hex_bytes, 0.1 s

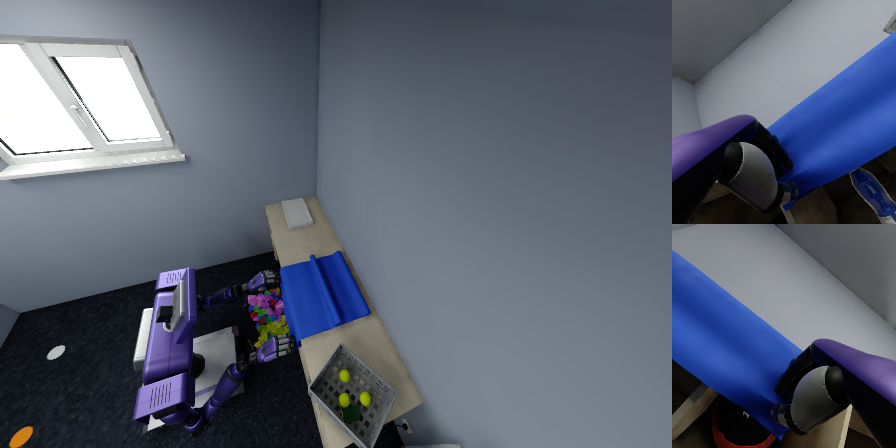R -194 1794 561, 82 47 32, 44 -88 17, 21, tips 26 58 217, 37 105 219, 7 105 219, -22 104 213, -48 107 191. L -371 1781 1021, 82 48 32, -44 88 -18, 27, tips 26 -53 218, 37 -106 220, 7 -107 219, -22 -108 213, -48 -111 191. Camera 2450, 5 70 71, 100 -8 0

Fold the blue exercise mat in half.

8047DE80F7CF7FD7FFCFE8008008008008147FE80081B7FF8008208007FE81E80280182B80E82C802801CE28008008008017EB8028007E58018007EA8008007E7800
